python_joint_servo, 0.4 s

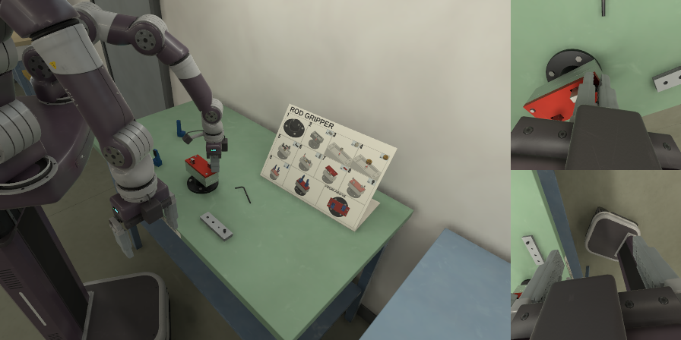R joints 31 13 20 124 0 23 26, 308 -339 1086, 0 0 -100, -84 -54 0, 94. L joints -12 52 34 66 0 28 3, 493 95 905, 0 0 -100, -16 -99 0, 9. Torso joints 855. Base. Camera 401 -806 1602, 20 76 -62, 97 -23 3
right.servo_j([0.546, 0.230, 0.351, 2.166, 0.002, 0.396, 0.451])
right.gripper.move(0.094)
left.servo_j([-0.211, 0.905, 0.597, 1.155, 0.003, 0.487, 0.044])
left.gripper.move(0.009)
torso.move(0.855)
base.move(0.000, 0.000, 0.000)

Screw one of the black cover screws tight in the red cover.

left.servo_j([-0.232, 0.897, 0.602, 1.167, -0.011, 0.478, -0.876])
left.gripper.move(0.000)
